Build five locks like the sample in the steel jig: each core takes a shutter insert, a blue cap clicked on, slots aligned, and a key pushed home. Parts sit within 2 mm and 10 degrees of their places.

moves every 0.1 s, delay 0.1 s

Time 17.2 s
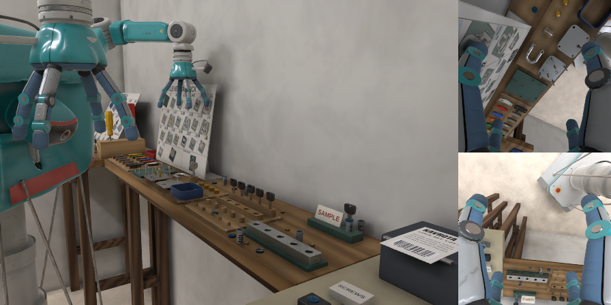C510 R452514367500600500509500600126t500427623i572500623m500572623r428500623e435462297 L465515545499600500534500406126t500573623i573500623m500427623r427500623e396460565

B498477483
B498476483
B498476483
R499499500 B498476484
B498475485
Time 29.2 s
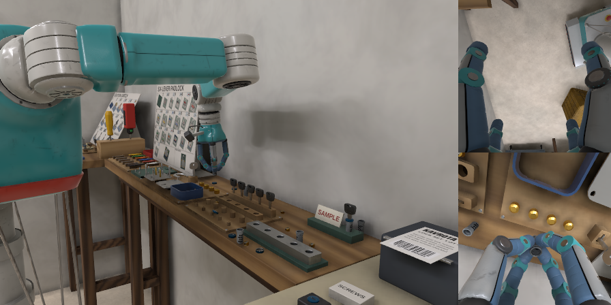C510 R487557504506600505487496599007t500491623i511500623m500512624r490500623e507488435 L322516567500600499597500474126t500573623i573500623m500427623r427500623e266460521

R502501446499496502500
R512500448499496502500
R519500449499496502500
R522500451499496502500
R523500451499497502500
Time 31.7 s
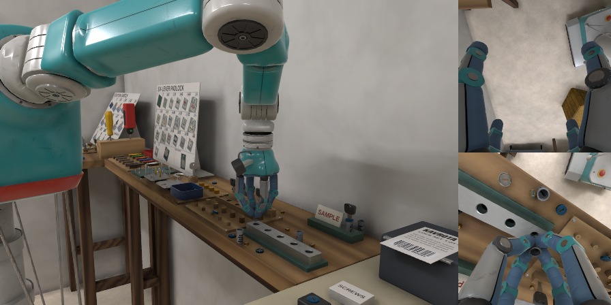C510 R515562432499600502469498595007t500491623i510500623m500511623r490500623e506477367 L322516567500600499597500474126t500573623i573500623m500427623r427500623e266460521

R500502500i490501494m501488494r509501495
R500501500
hold
R500500500
hold
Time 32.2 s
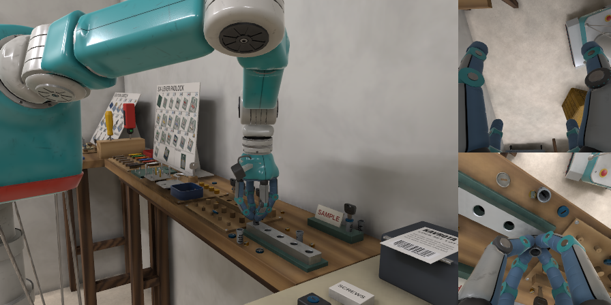C510 R515564432499600502469498595007t500491623i510500623m500512623r490500623e507478368 L322516567500600499597500474126t500573623i573500623m500427623r427500623e266460521

R499500500
R499501500
R500502499
R500504499
R499504499i491501495m501488493r510501495
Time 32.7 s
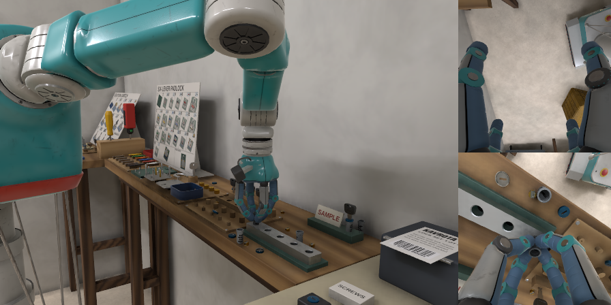C510 R515565433499600502469498595007t500491623i510500622m500511623r489500623e507478368 L322516567500600499597500474126t500573623i573500623m500427623r427500623e266460521

R499501499
hold
Ri491501496m501488494r510501495
Ri491501496m501488494r510501495
Rt500504498i494501497m501492496r506501497
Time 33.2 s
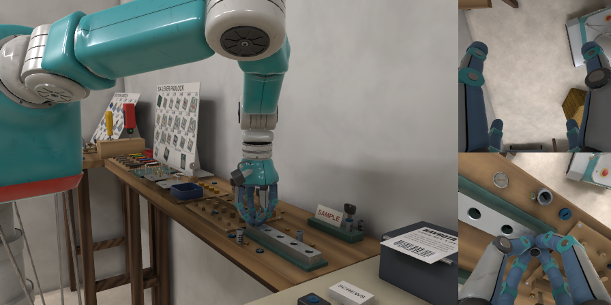C510 R515566432499600502469498595007t500491623i510500623m500511623r489500623e507479368 L322516567500600499597500474126t500573623i573500623m500427623r427500623e266460521

Rt500501499i498500499m500498499r502500499
Rt500499500i501500500m500501500r499500500
Rt500498500i502500500m500502500r498500500
Rt500496500i503500500m500503500r496500500
Rt500493500i506500500m500505500r495500500
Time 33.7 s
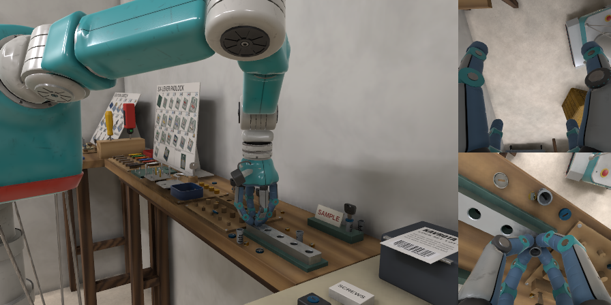C510 R515566432499600502469498595012t500488623i512500623m500514623r487500623e507479368 L322516567500600499597500474126t500573623i573500623m500427623r427500623e266460521

R500498500t500493500i506500500m500505500r495500500
Rt500496500i504500500m500503500
hold
hold
hold
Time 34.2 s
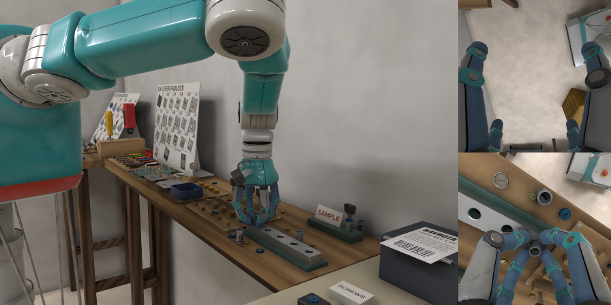C510 R515566432499600502469498595022t500482623i517500623m500518623r482500623e507479368 L322516567500600499597500474126t500573623i573500623m500427623r427500623e266460521

hold
hold
R500497500
hold
hold
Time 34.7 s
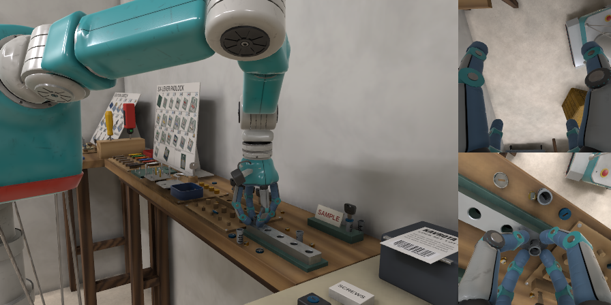C510 R515566433499600502469498595022t500482623i517500623m500518623r482500623e507478368 L322516567500600499597500474126t500573623i573500623m500427623r427500623e266460521

hold
R500496499
R499492498
R496487495500498500500
R492485490500496500500
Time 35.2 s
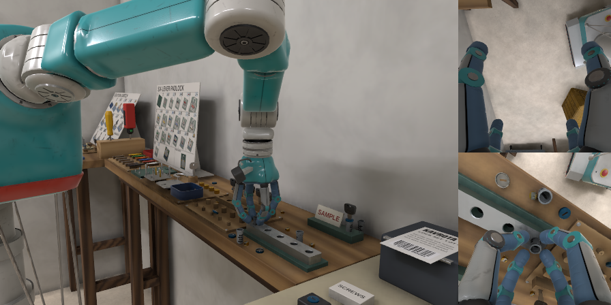C510 R514563432499600502467498595022t500482623i517500623m500518623r482500623e506477367 L322516567500600499597500474126t500573623i573500623m500427623r427500623e266460521

R485487481499494499500
R479491473499492499500
R482495476499493500500
R489497485499496500500
R495498494499498500500
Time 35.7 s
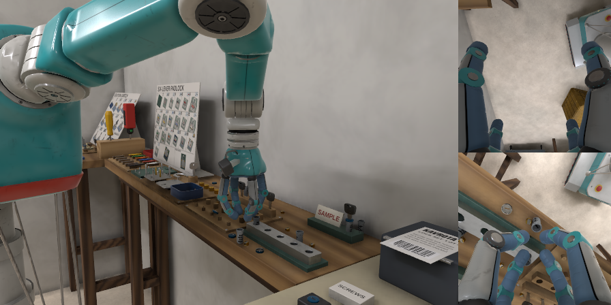C510 R507559422500600501458499591022t500482623i517500623m500518623r482500623e500472358 L322516567500600499597500474126t500573623i573500623m500427623r427500623e266460521

hold
hold
hold
R501504500
R501510499
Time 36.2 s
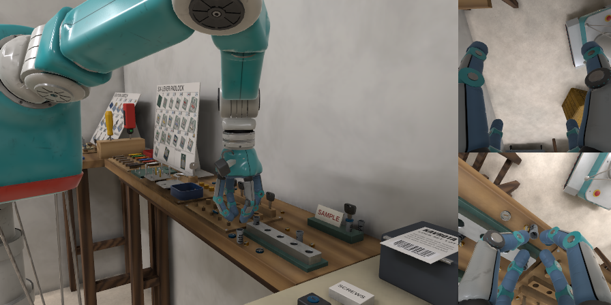C510 R506560421500600500457500590022t500482623i517500623m500518623r482500623e500472358 L322516567500600499597500474126t500573623i573500623m500427623r427500623e266460521

R500516499
R499518499
R499513500
R500506500
R500501500
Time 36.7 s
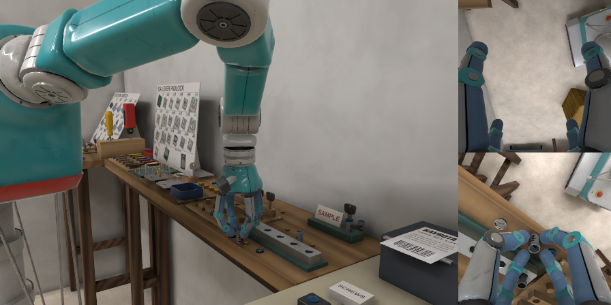C510 R506568421500600500457500590022t500482623i517500623m500518623r482500623e502476360 L322516567500600499597500474126t500573623i573500623m500427623r427500623e266460521

hold
hold
Rt500505500i496500500m500495500r504500500
Ri495500500r505500500
Rt500505500m500494500r505500500
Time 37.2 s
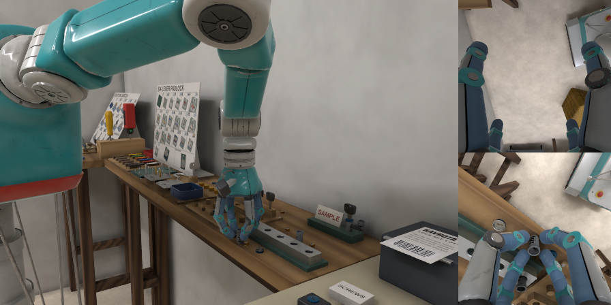C510 R506568421500600500457500590019t500484623i516500623m500516624r483500623e502476360 L322516567500600499597500474126t500573623i573500623m500427623r427500623e266460521

Rt500505500i495500500m500494500r506500500
Rt500505500i495500500m500494500r506500500
Ri495500500r506500500
Rt500502499i498500499m500496498r503500499
Rt500505497i493500496m500491495r508500495
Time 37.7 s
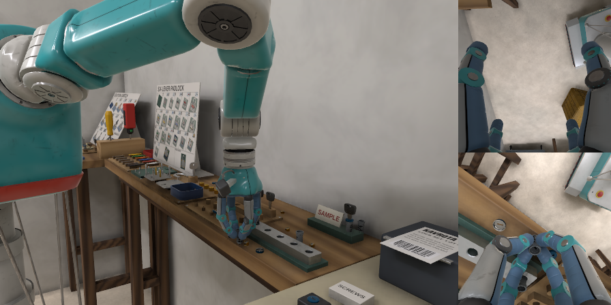C510 R506568421500600500457500590009t500489624i511500624m500512625r488500625e502476360 L322516567500600499597500474126t500573623i573500623m500427623r427500623e266460521

Rt500508495i489500493m500487492r512500492
Rm500488493r511500493
Ri490500495
Ri491500495r510500495
hold
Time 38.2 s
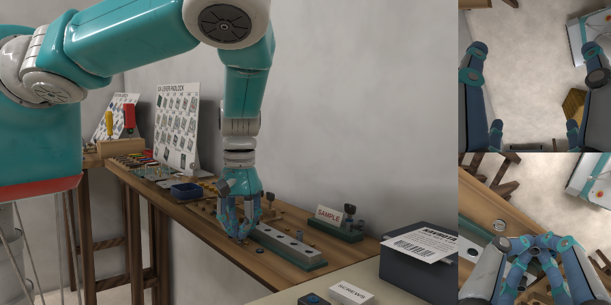C510 R506568421500600500457500590007t500490623i510500623m500511623r489500623e502476360 L322516567500600499597500474126t500573623i573500623m500427623r427500623e266460521

hold
R500496500
R501492500
R504485501
R508480502
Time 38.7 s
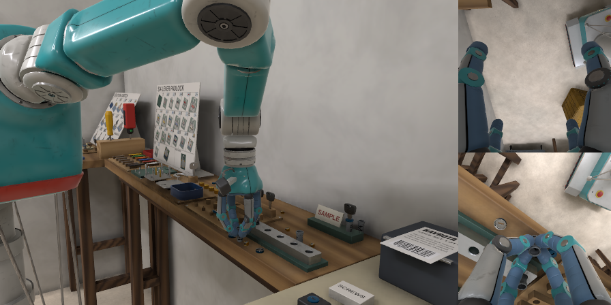C510 R506566421500600500457500590007t500490623i510500623m500511623r489500623e501474360 L322516567500600499597500474126t500573623i573500623m500427623r427500623e266460521

R519483504500498501500
R527489506500495501500
R523494506500490501500
R514496504500485501500
R509497502500483501500
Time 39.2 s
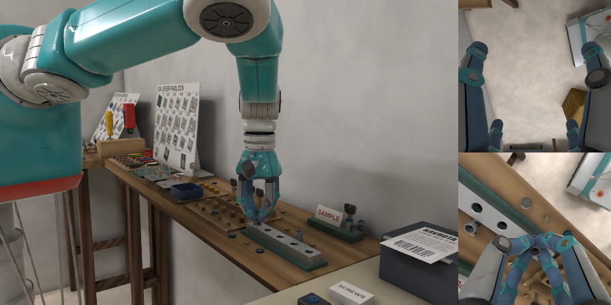C510 R516560424499600500447499585007t500490623i510500623m500511623r489500623e502474361 L322516567500600499597500474126t500573623i573500623m500427623r427500623e266460521

R508498501500484501500
R506500501500489500500
R505501501501495500500
R502500501501498500500
hold
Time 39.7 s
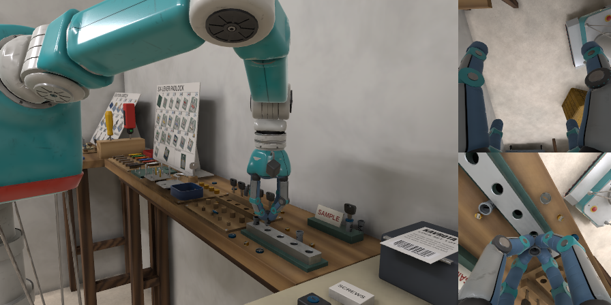C510 R520560424498600501431498573007t500490623i510500623m500511623r489500623e503475362 L322516567500600499597500474126t500573623i573500623m500427623r427500623e266460521

hold
R500499500
R500501500
R499503500
R499503500
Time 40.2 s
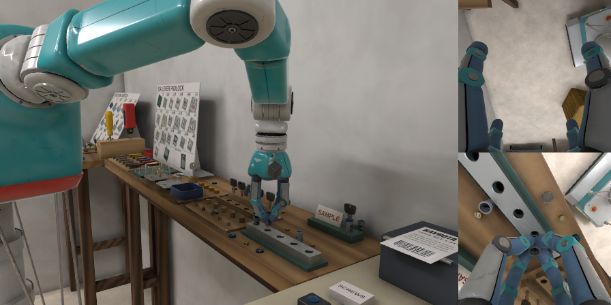C510 R520562425498600501431498572007t500490623i510500623m500511623r489500623e504476363 L322516567500600499597500474126t500573623i573500623m500427623r427500623e266460521

R499503500
R500502500
R500501500
R500500500
R500500500
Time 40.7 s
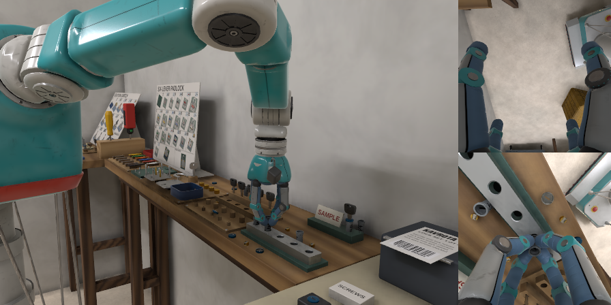C510 R520563425498600501431498572007t500490623i510500623m500511623r489500623e504476363 L322516567500600499597500474126t500573623i573500623m500427623r427500623e266460521

R500500499
R500501499
R499501500
R499502500e501498502
R500503499
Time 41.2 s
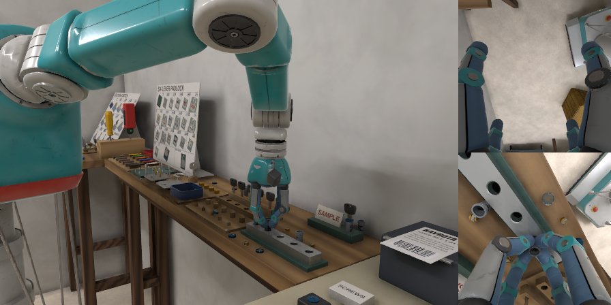C510 R520565425498600501431498572007t500490623i510500623m500511623r489500623e504476364 L322516567500600499597500474126t500573623i573500623m500427623r427500623e266460521

R500503500
hold
hold
hold
Rt500504498i495500498m499493497r507500497
Rt500501500i499500500m500499500r501500500
